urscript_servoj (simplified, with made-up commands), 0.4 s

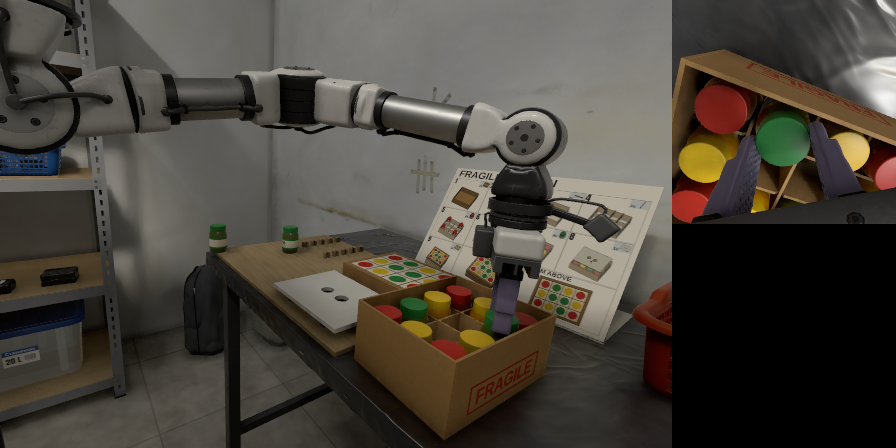R joints -4 100 102 81 78 79 -19, 720 -348 100, 0 0 -100, -84 -55 0, 39. Torso joints 598. Base. Camera 300 -546 302, 58 79 -22, 81 -58 6
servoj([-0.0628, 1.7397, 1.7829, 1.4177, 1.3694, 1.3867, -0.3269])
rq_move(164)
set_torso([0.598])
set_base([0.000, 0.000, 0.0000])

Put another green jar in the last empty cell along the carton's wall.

servoj([-0.0612, 1.7276, 1.7931, 1.4175, 1.3799, 1.3735, -0.3285])
rq_move(255)
